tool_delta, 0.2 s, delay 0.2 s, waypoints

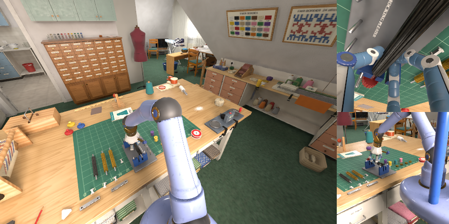R -234 676 535, -12 98 17, -82 0 -58, 14, tips 0 -23 146, 8 7 143, -8 8 142. Camera 749, 0 60 80, 100 0 0

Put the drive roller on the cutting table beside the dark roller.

R497499485500500500486t500522489i500484495m499486497
